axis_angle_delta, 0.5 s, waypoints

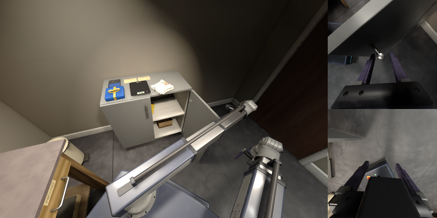R 466 -276 674, 0 0 -100, -53 -85 0, 80. L 697 -91 701, -10 45 -89, 98 21 0, 43. Camera 33 38 1377, 63 34 -70, 47 -88 0

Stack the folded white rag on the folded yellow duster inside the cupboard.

right position: 0.0 0.0 0.0
left position: 0.5 -3.2 6.4; rotation: 0.67 -0.02 -0.74 36.4; gripper: 4.5
